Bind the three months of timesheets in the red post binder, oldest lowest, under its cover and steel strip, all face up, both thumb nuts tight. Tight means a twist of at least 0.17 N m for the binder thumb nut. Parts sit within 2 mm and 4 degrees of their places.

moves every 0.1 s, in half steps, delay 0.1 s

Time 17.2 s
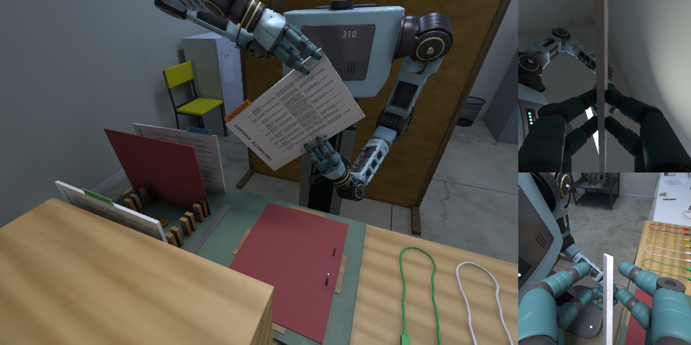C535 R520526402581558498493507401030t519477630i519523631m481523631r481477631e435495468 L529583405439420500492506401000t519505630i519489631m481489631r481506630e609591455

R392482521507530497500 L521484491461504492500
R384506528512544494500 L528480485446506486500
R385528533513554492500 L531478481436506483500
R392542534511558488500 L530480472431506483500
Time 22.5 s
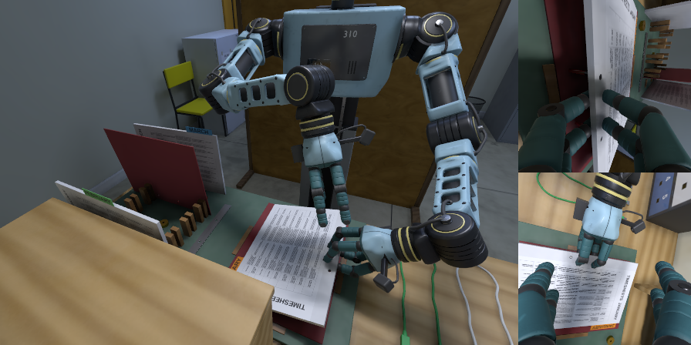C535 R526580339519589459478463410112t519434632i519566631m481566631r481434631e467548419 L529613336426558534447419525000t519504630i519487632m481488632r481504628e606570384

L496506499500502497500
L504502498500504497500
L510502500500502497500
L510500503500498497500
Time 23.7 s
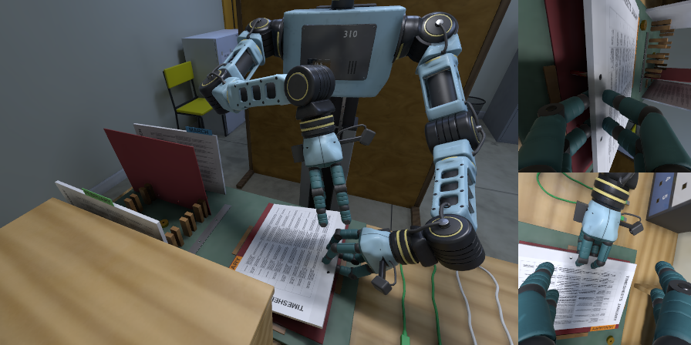C535 R526580339519589459478463410112t519434632i519566631m481566631r481434631e467548419 L529614336426558534448418525000t519504630i519487632m481488632r481504629e605569384

L502506504
L501506506
L499504504
Li500545460m500544461r500471481
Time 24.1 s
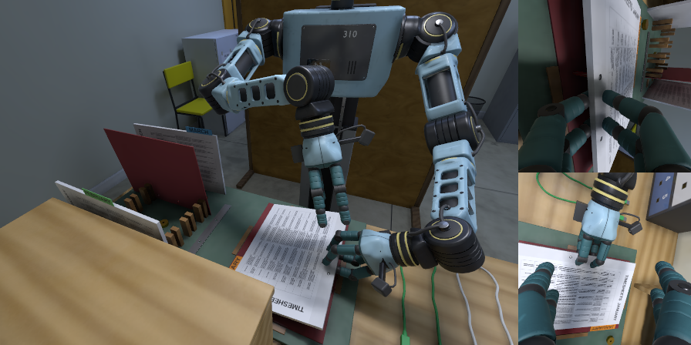C535 R526580338519589459478463410112t519434632i519566631m481566631r481434631e467548419 L529616336426558534448418525000t518504630i519487632m481488632r481504629e605569384

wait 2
L498502503499500494500t500489495i500527484m500527484r500484492
L498504503497500493500t500499500i500499500m500500501r500500499
L499508504495500489500t500502500i500498500m500498500r500502500
L500510503494500484500t500505500i500497499m500497499r500505500
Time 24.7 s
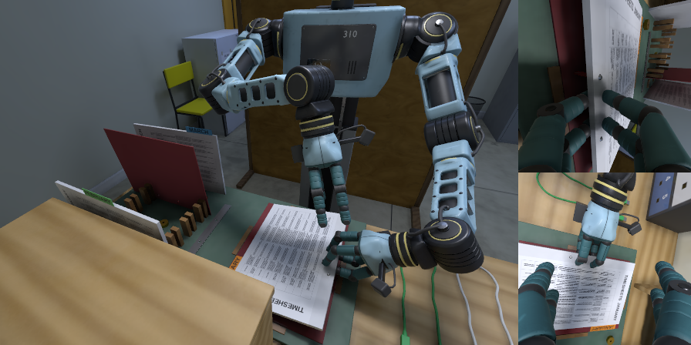C535 R526580338519589459478463410112t519434632i519566631m481566631r481434631e467548419 L529616336426558534447419525002t518504630i519486632m481486633r481504629e605569384

L504512501491500479500t500510500i500497498m500497498r500509501
L510510497490500476500t500511501i500498498m500498498r500511502
L519508494491500479500m500499498r500508502
L526502491492500484500t500503501i500501499r500504502e503496495
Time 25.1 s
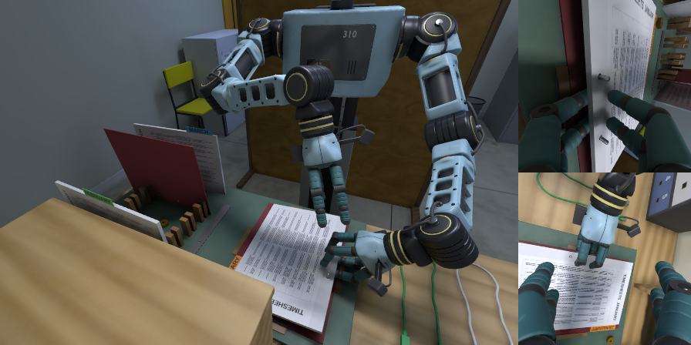C535 R525580338519589459478463410112t519434632i519566631m481566631r481434631e467548419 L529619335433567532440425528015t518513630i519481632m481481632r481511629e605569383

L534496487e508496496
L538488485i500502499m500502499
L540470485500500497500i500503500m500503500
L538452485i500503500m500503500
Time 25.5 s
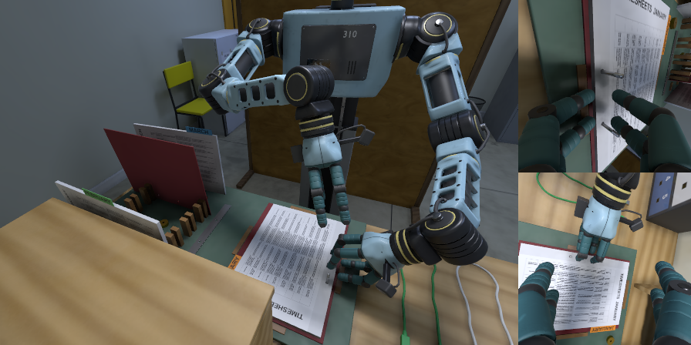C535 R525580338519589459478463410112t519434632i519566631m481566631r481434631e467548419 L534619333437572529435431531018t518516631i519481631m481481630r481516631e607568383

L529444491m500503501
L518448496
L507462500
hold
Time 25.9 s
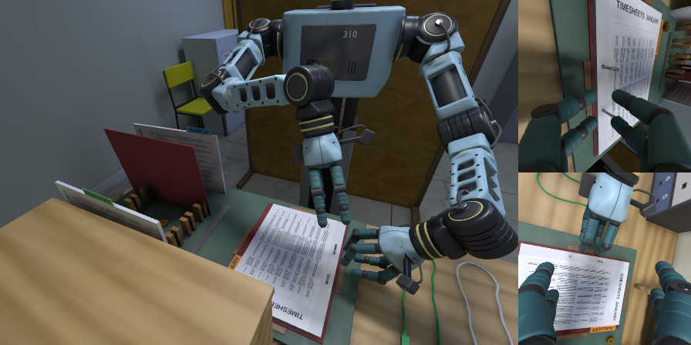C535 R526580338519589459478463410112t519434632i519566631m481566631r481434631e467548419 L539611331438573529434431531015t518516631i519484631m481484631r481516631e611567382

hold
hold
hold
B501499501
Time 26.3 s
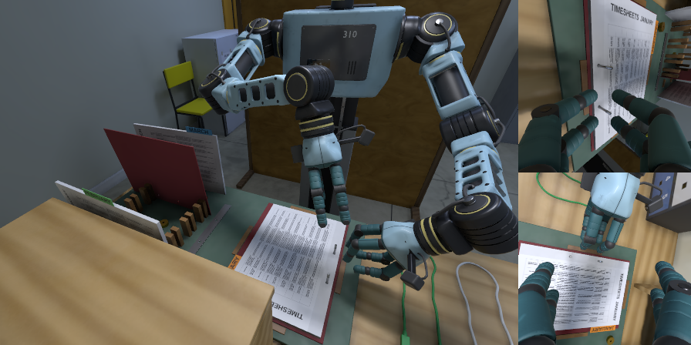C535 R525580338519589459478463410112t519434632i519566631m481566631r481434631e467548419 L540609330438572529434431531015t518516631i519484631m481485631r481516631e612566381

B504491508
B511478520
B517467531
B520462534
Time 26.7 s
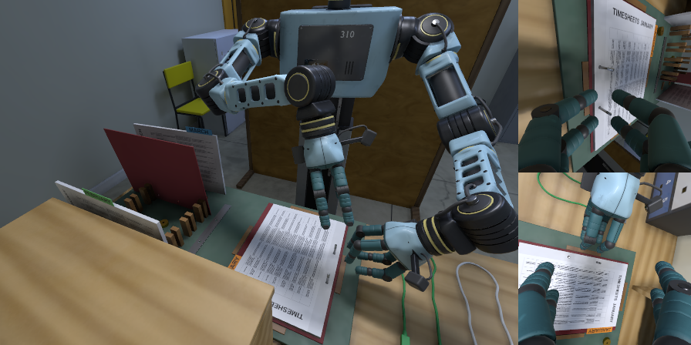C535 R525579337520589459482462409112t519434632i519566631m481566631r481434631e464548416 L540609329436572527433431528015t518516631i519484631m481485631r481516631e609566382

L494500501 B518466530
B512478521
hold
hold
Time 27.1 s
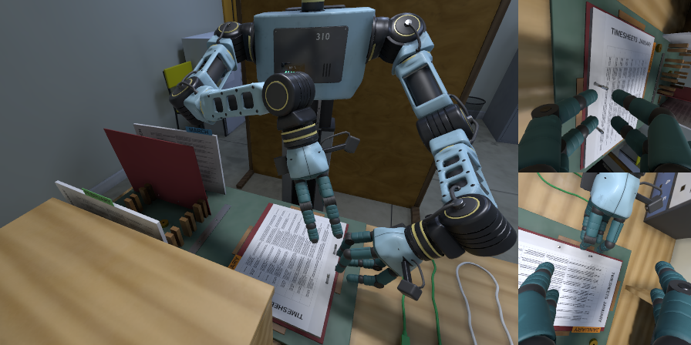C535 R519580332524589461489463408112t519434632i519566631m481566631r481434631e454548405 L534609326435573522431432523015t518516631i519484631m481485631r481516631e602566385

hold
hold
hold
hold
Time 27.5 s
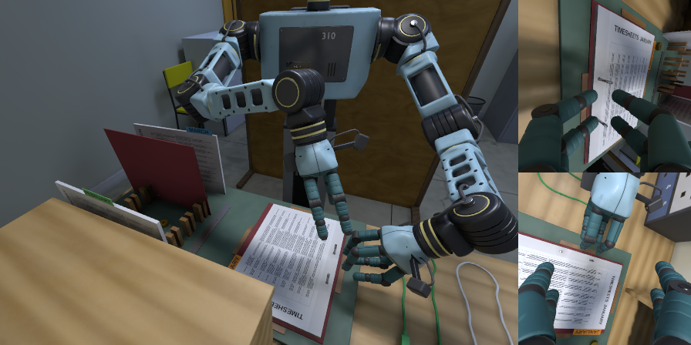C535 R522580332523589461489463408112t519434632i519566631m481566631r481434631e454548405 L537609326434572522431431523015t518516631i519484631m481485631r481516631e602566385

hold
hold
R486494502502500501500t500503500i500496500m500496500r500504500 L504490515508498506500
R463488500505502503500t500512500i500488500m500488500r500512500 L503480530516498512500
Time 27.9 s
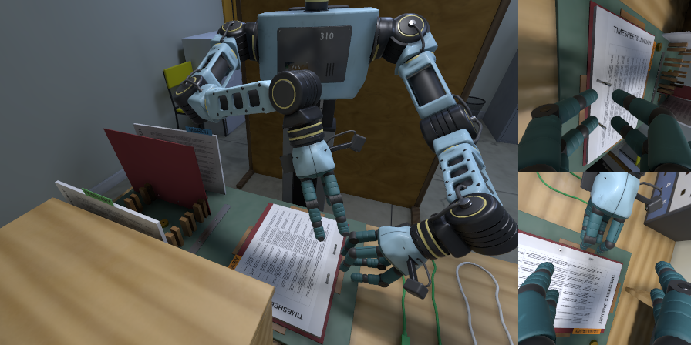C535 R521580332523589461489463408112t519434632i519566631m481566631r481434631e454548405 L536609326435572522431431523015t518516631i519484631m481485631r481516631e602566385

R426480496511504508500r500512500 L508466555533494523500
R395472496515508513500t500510499i500489500m500489500r500512500 L511454577547492534500
R373466495518510516500t500510499i500489499m500490499r500511499 L518450594561490541500
R359460495520512517500t500510500i500489500m500489500r500511500 L523448602568490546500
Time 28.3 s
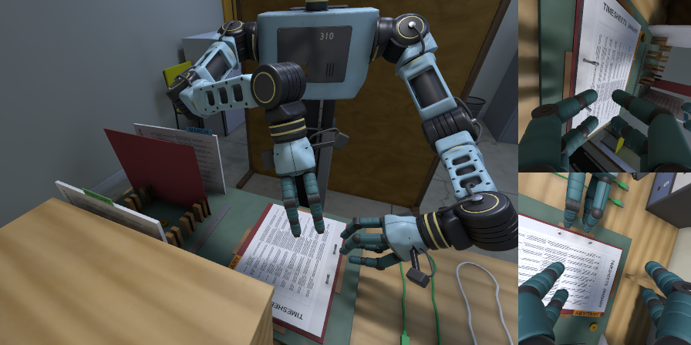C535 R509577332518592466488468406090t519447631i519553631m481553632r481447631e451546406 L537603335425558531440420506015t518516631i519484631m481485631r481515631e606569388

R352458497520514517500t500511500i500489500m500489500r500512500 L526450605571490548500
R347456497520516517500t500512500i500488500m500488500r500513500e464460509 L526454605573492550500t500506500i500494500m500494500r500506500
R348456499521516515500t500511500i500489500m500489500r500512500e470460508 L527456603575492549500t500512500i500488500m500487500r500513500
R347456501520518514500t500512500i500489500m500489500r500512500e473460507 L529460600577492550500t500511500
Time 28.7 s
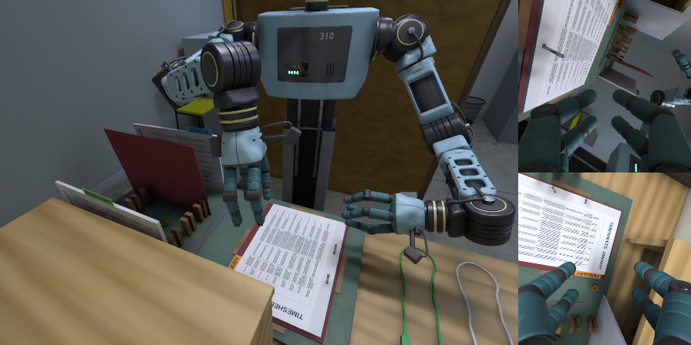C535 R486570331508597475484477404062t519461631i519540631m481540631r481461631e443539407 L541595351412523542463412470020t518519631i519482631m481482631r481518631e613577399

R347460504519518511500t500512500i500488500m500488500r500512500e474462509 L532462597578492549500
R346462505516520509500t500512500i500488500m500488500r500512500e473462510 L533466595577492548500
R347466508513520507500t500512500i500488500m500487500r500512500e473468513 L532468592577494548500e503538616
R349472512511520505500t500506500i500493500m500492500r500505500 L535470589577494548500
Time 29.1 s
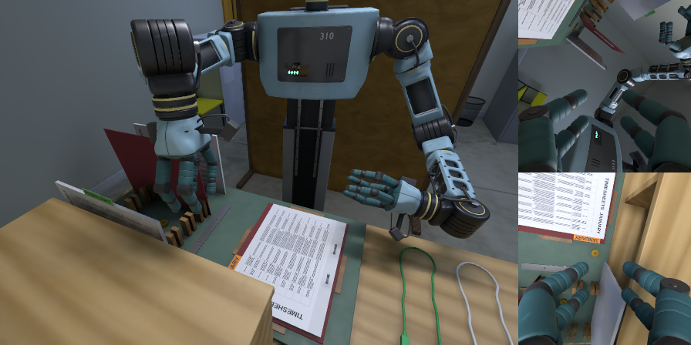C535 R461564331501599485475485404035t519476631i519527631m481527632r481475631e438533409 L546588366409483538486426434039t518528631i519473631m481472631r481528631e617584416

R350480518510520503500t500504500i500494500m500494500r500505500 L537474586577494548500
R353488523512520501500t500504499i500495499m500495499r500504499 L537480583577492548500
R361496529513520499500t500510496i500486495m500486495r500514495 L537488578575492546500
R374502535516520499500t500501500i500498500m500498500r500502500 L536494573570494543500
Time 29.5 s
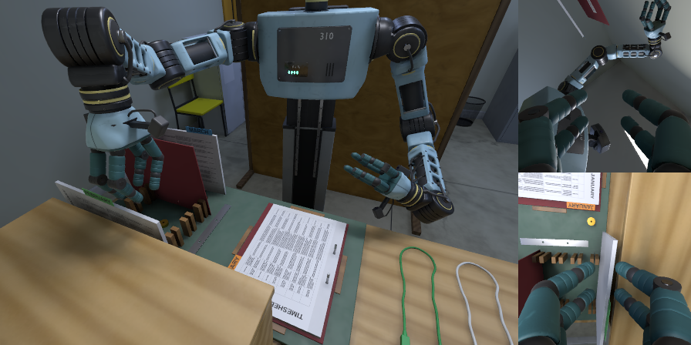C535 R438561334499600491465491407020t519483631i519519631m481519631r481481631e434529412 L552583379416449520504459409039t518528631i519472631m481472631r481528631e618588436

R400506534514516498500t500497501 L531500559558496536500
R429506528513512499500m500505502r500495502 L523502544542496527500
R460506518507508500500 L514502525524498517500
hold
